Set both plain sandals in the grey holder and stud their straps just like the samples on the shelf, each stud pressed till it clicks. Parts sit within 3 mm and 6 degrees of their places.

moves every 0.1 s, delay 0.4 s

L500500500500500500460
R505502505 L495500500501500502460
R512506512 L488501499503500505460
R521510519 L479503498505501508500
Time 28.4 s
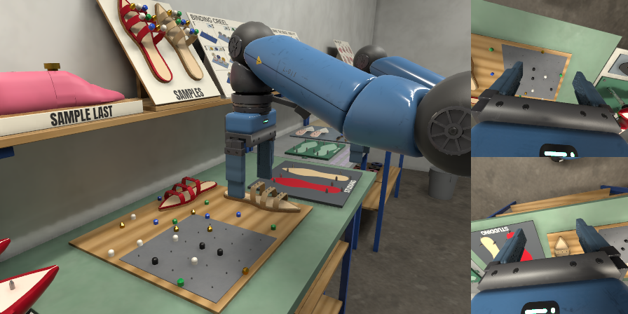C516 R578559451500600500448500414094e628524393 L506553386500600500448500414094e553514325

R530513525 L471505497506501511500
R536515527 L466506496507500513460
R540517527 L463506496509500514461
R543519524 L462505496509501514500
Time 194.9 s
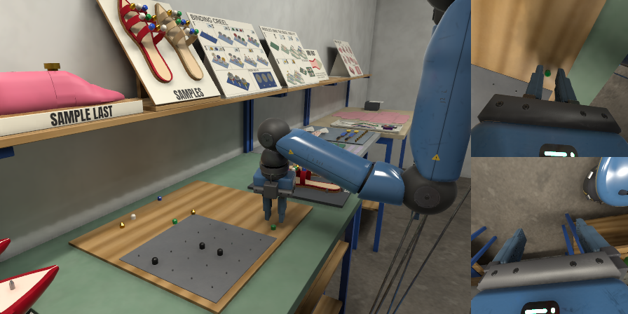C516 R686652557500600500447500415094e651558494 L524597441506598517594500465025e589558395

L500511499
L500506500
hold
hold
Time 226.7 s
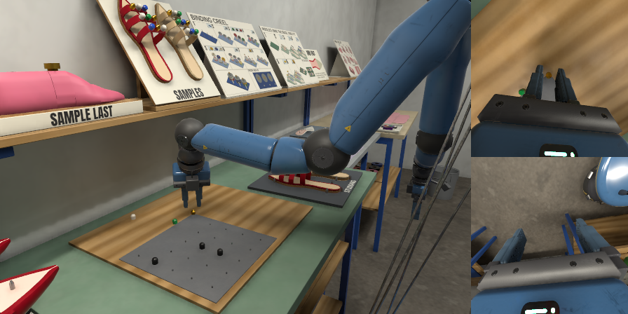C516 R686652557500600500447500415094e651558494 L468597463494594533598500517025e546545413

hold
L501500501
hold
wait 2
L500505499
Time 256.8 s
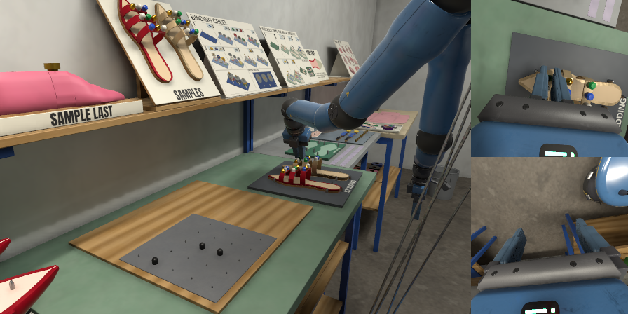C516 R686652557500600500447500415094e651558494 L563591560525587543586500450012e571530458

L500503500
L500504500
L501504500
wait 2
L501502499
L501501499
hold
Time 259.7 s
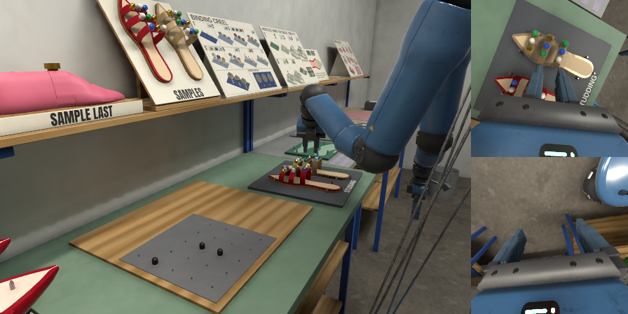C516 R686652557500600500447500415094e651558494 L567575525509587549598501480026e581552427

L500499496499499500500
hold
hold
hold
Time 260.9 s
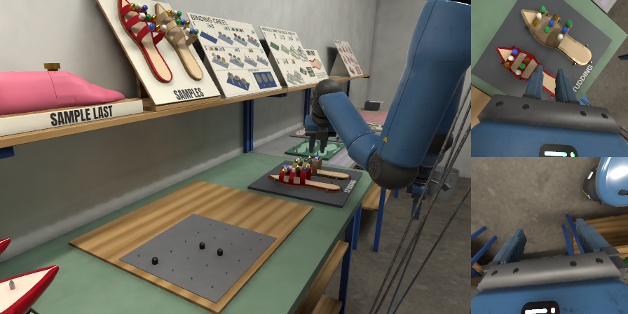C516 R686652557500600500447500415094e651558494 L567572517504587549600501491026e583555418

hold
hold
hold
hold
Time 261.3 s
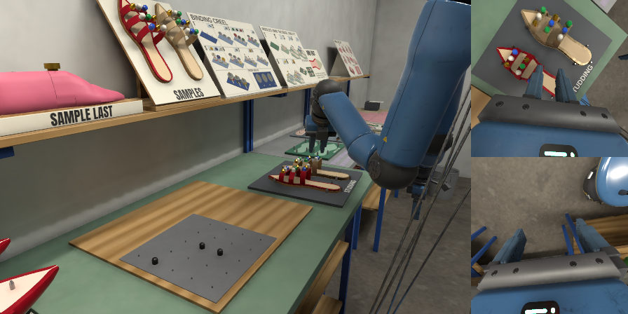C516 R686652557500600500447500415094e651558494 L567572517504587549600501491026e583555418

done
